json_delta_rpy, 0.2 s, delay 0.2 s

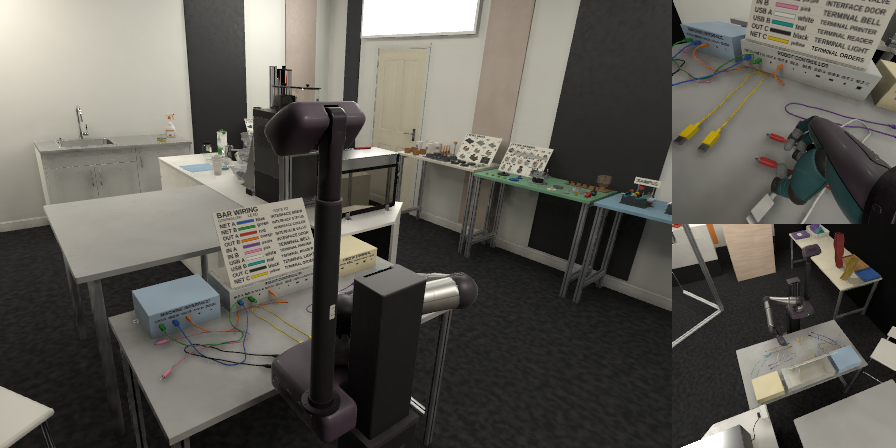R 367 -268 33, -4 47 -88, 100 8 0, 11, tips 17 29 107, 17 65 108, 6 44 74, -10 40 66, -21 39 60. Base. Camera -661 619 901, 73 -59 -34, -62 -79 4

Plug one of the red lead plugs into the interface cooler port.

{"arm": {"position": {"x": 0.1, "y": 2.7, "z": -15.5}, "rotation": {"roll": -0.1, "pitch": 0.0, "yaw": 0.2}}}
